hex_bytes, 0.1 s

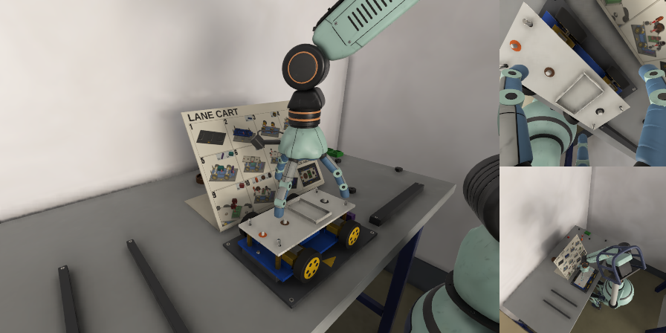R 108 247 469, 3 100 2, 59 -3 81, 142, tips 0 -91 141, 80 46 140, -79 46 141. Base. Camera 360, 0 37 93, 100 0 0

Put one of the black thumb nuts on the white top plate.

7F988E8008018117570008008008007F47F17F980D7F17F9800800800
